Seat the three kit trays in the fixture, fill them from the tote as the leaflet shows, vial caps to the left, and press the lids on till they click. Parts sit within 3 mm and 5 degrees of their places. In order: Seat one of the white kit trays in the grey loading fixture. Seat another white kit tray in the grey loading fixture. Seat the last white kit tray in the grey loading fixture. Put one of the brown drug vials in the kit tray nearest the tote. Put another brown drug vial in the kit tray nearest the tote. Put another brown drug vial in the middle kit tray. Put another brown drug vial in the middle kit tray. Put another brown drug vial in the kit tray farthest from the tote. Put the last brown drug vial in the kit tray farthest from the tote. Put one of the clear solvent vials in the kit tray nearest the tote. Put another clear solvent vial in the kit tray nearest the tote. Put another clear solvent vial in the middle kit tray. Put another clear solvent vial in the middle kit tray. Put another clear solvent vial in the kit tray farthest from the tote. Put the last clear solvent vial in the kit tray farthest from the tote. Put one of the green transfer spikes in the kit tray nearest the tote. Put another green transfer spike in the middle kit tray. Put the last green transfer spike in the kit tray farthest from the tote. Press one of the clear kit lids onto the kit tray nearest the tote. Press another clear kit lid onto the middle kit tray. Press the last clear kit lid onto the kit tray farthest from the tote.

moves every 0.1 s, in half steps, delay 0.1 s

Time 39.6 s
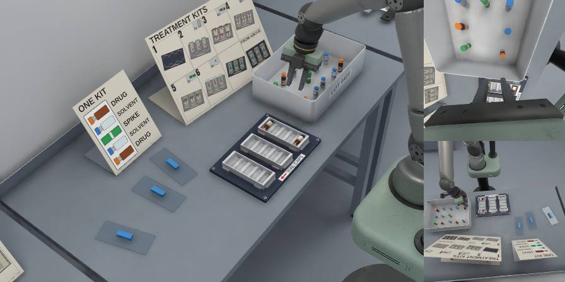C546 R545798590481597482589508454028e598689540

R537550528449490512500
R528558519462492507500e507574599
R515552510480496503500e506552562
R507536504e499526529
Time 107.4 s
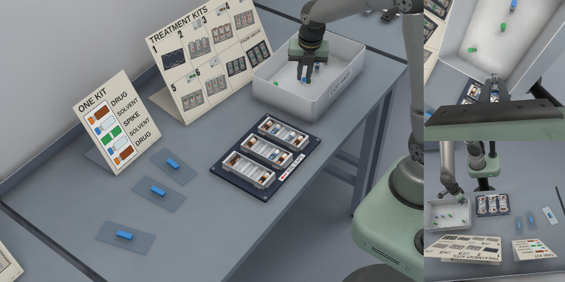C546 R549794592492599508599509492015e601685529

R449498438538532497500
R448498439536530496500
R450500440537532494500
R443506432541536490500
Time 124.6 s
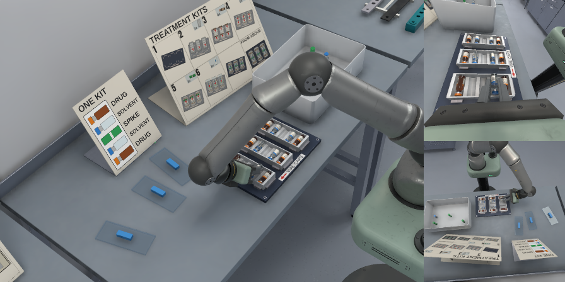C546 R512818525558562553577481439015e542720510

R500506500
hold
hold
hold
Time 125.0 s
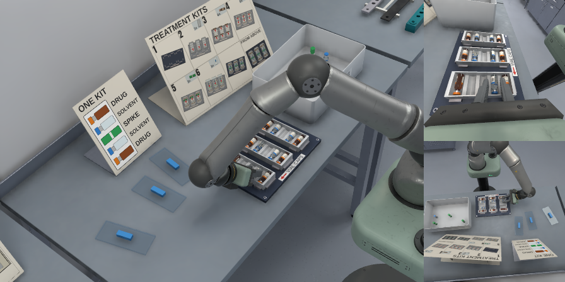C546 R512820525558562553577481439025e541721510

hold
hold
hold
hold
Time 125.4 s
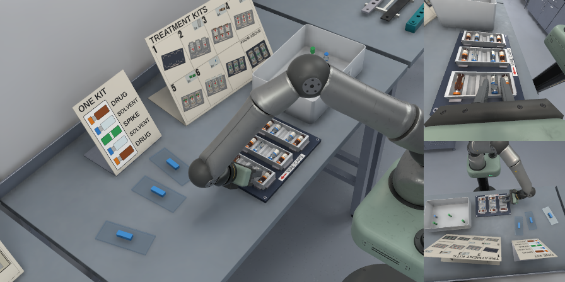C546 R512820525558562553577481439025e541721510

hold
hold
hold
hold
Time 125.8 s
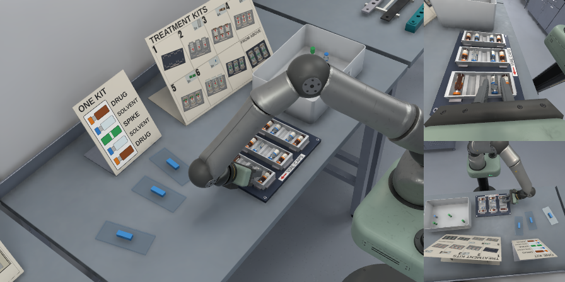C546 R512820525558562553577481439025e541721510

hold
hold
hold
hold
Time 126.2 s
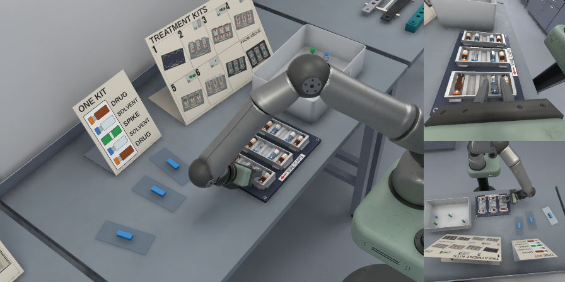C546 R512820525558562553577481439025e541721510

hold
hold
R502472501
R504442509499498502503
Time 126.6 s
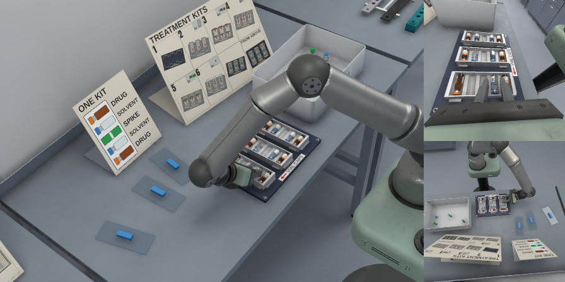C546 R512820525558562553577481439025e541721510

R518420534495488504500
R531414561489478508500
R545428587479464514500e617396540
R552452604470450518500
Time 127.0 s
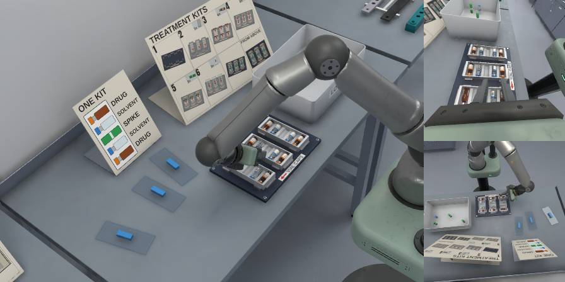C546 R515804533551566555582481447028e553707512

R556474610464440517500
R555486607459434515500
R548496599460438508500
R542500589462442503500
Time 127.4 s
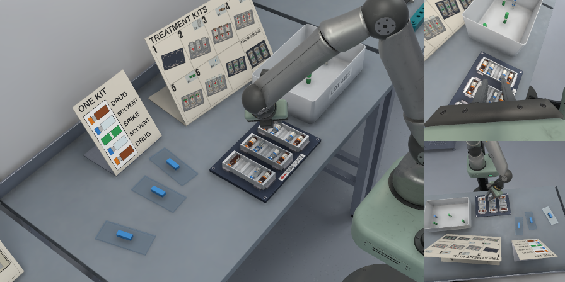C546 R527797556518585549598484492028e584688520

R538502583464444499500
R541500582466446496500
R539500581468446492500
R541502586465442484500
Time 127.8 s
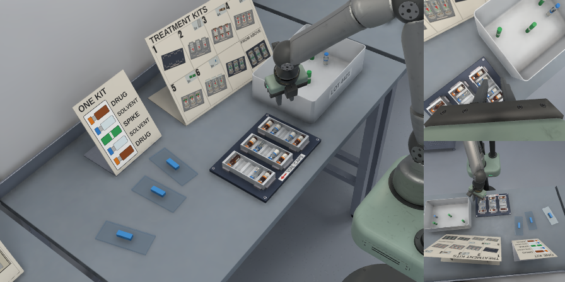C546 R536797575501596528592488536028e598684526

R549502597465436477500e514534599
R552504604465430473500
R556502605466426469500
R555502603472426463500
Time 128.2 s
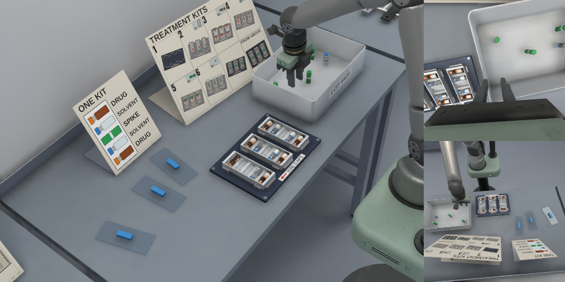C546 R547798596509600503563492577028e601691546

R557504604479426458500
R558506605486426457500
R560508606492426455500
R560514606499432459500
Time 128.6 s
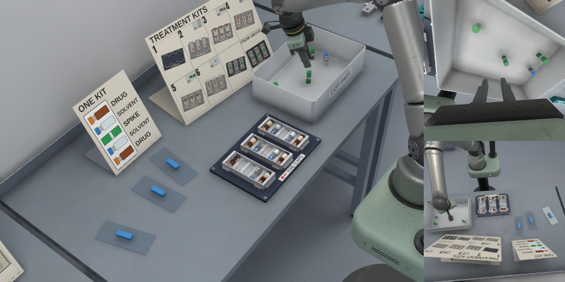C546 R559798619538592499510497599028e596705564

R558524605505444464500
R551536592507460474500e494538533
R537548571504474484500
R523550548504486493500
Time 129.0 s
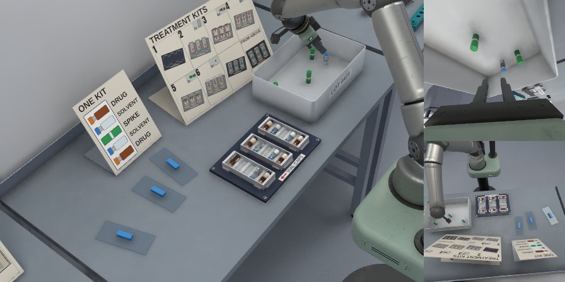C546 R572804641557580518469500595028e593715572

R509544522
R501528507
R499512502
hold
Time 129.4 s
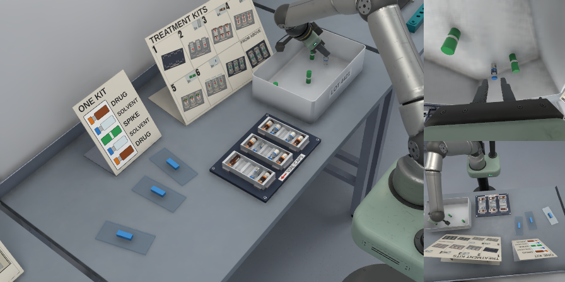C546 R575813648559578523464500593028e592720576

hold
hold
hold
hold
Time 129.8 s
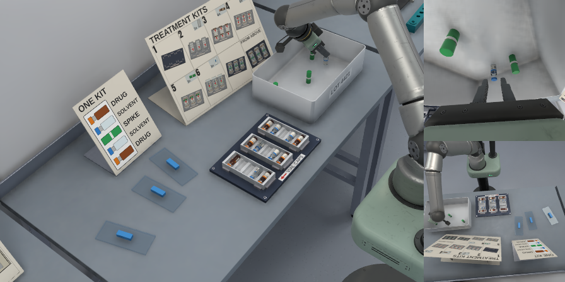C546 R575813648559578523464500593028e592720576

hold
R500514500
R501528498
R501534498
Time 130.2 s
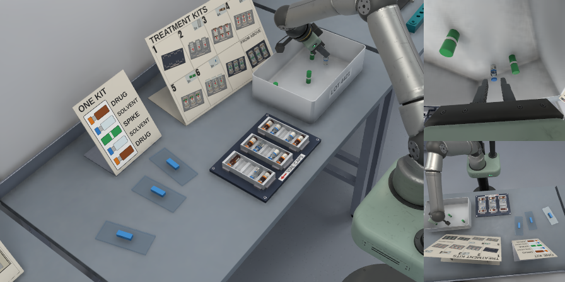C546 R575814648559578523464500593028e592721577

R500530500
R500524500
R500514500
hold
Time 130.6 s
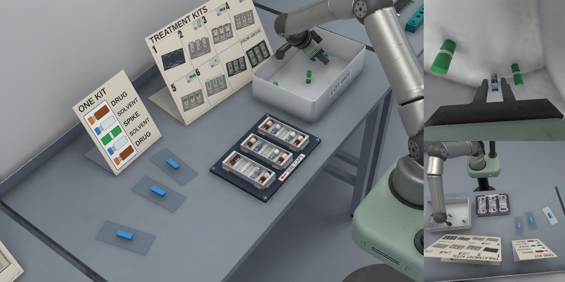C546 R575821648559578523464500593028e590724578

hold
R498500499500500500483
hold
R500502500
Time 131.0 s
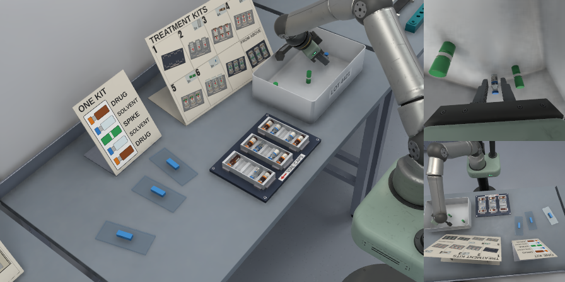C546 R575821648559578523464500593019e590724578

hold
hold
hold
hold
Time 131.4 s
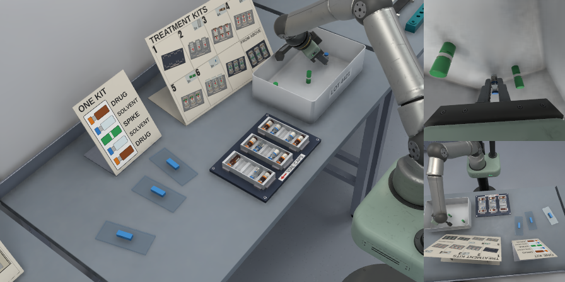C546 R575821648559578523464500593015e590724578

hold
hold
hold
hold
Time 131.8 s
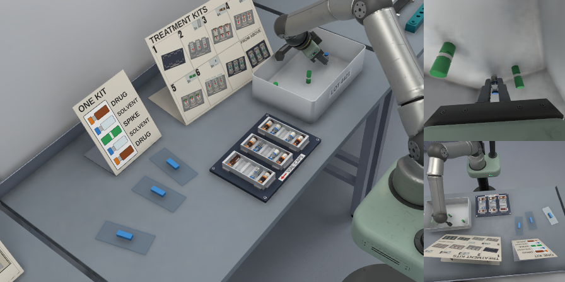C546 R575821648559578523464500593015e590724578

hold
hold
hold
hold
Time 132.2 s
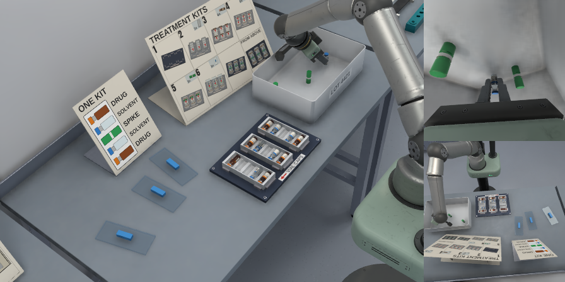C546 R575821648559578523464500593015e590724578

hold
hold
hold
R500472500
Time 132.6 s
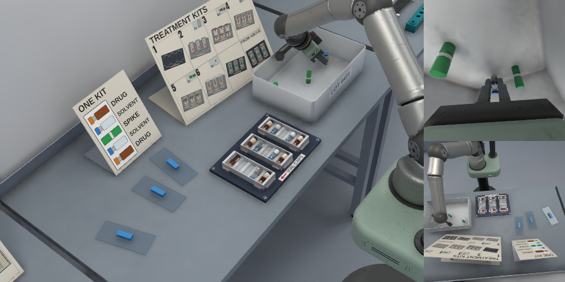C546 R575821648559578523464500593015e590724578

R497440496499500502500
R489410483497508505500
R478398468495518509500e517456473
R461404444493534519500e516460474
